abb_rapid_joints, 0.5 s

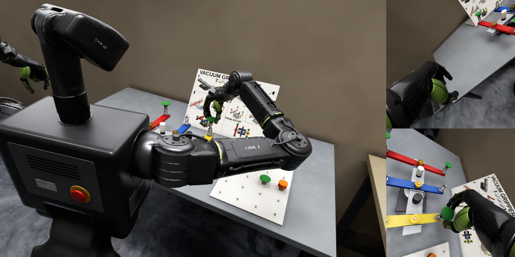R joints 79 61 -63 102 93 -71 -8, 496 -233 181, 0 0 -100, 67 75 1, 36, tips 14 21 125, 24 72 126, 6 72 126, -10 41 61, -22 40 55. L joints 45 120 -32 117 123 -59 -12, 332 421 265, 0 0 -100, -94 34 0, 20, tips 15 -22 124, 15 -71 125, 7 -44 74, -10 -40 66, -21 -39 60. Torso joints 410. Base. Camera -359 -344 660, 83 18 -53, 25 -97 6
T_ROB_R: MoveAbsJ [78.8,60.7,-63.1,102.4,93.3,-70.8,-8.2], vmax, fine, tool0;
T_ROB_R: g_MoveTo 36.3;
T_ROB_R: Set_thumb [14.5,20.7,125.0];
T_ROB_R: Set_index [23.6,72.4,125.5];
T_ROB_R: Set_middle [6.3,71.6,125.7];
T_ROB_R: Set_ring [-9.7,41.1,61.5];
T_ROB_R: Set_little [-21.7,40.0,55.3];
T_ROB_L: MoveAbsJ [44.8,119.7,-31.8,117.1,123.4,-58.5,-12.1], vmax, fine, tool0;
T_ROB_L: g_MoveTo 20.4;
T_ROB_L: Set_thumb [15.2,-22.2,124.1];
T_ROB_L: Set_index [15.3,-71.4,125.3];
T_ROB_L: Set_middle [6.6,-43.7,73.9];
T_ROB_L: Set_ring [-9.9,-40.1,66.1];
T_ROB_L: Set_little [-21.1,-39.5,59.6];
Set_torso [410.5];
Set_base [0.0,0.0,0.0];

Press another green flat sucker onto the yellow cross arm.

T_ROB_R: MoveAbsJ [78.0,60.8,-63.3,102.7,92.9,-70.0,-8.3], vmax, fine, tool0;
T_ROB_R: g_MoveTo 21.2;
T_ROB_R: Set_thumb [15.0,26.1,123.9];
T_ROB_R: Set_index [23.9,69.9,124.6];
T_ROB_R: Set_middle [6.2,69.0,124.6];
T_ROB_R: Set_ring [-9.7,41.2,61.4];
T_ROB_R: Set_little [-21.5,40.0,55.2];
T_ROB_L: g_MoveTo 20.3;
T_ROB_L: Set_thumb [14.5,-22.3,124.1];
T_ROB_L: Set_index [15.1,-71.8,125.1];
T_ROB_L: Set_middle [6.6,-43.5,73.9];
T_ROB_L: Set_ring [-9.9,-40.0,66.2];
T_ROB_L: Set_little [-20.8,-39.5,59.7];
Set_base [-0.1,0.0,0.0];
